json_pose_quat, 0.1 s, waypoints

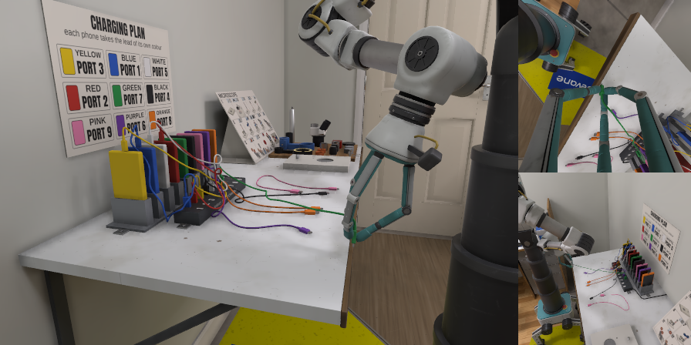R 230 11 43, 35 0 -94, 94 0 35, 2, tips 0 -14 199, 4 1 200, -4 1 200. Base. Camera 214 562 286, 30 -92 -25, -95 -30 -2
{"arm": {"position": [0.230, 0.011, 0.043], "rotation": [0.127, 0.698, 0.694, 0.124], "gripper": 0.002, "thumb": [0.000, -0.014, 0.199], "index": [0.004, 0.001, 0.200], "middle": [-0.004, 0.001, 0.200]}, "base": [0.000, 0.000, 0.000]}

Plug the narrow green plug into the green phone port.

{"arm": {"rotation": [0.122, 0.696, 0.698, 0.119], "gripper": 0.017, "thumb": [0.000, 0.001, 0.193], "index": [-0.019, -0.011, 0.188], "middle": [0.020, -0.012, 0.188]}}
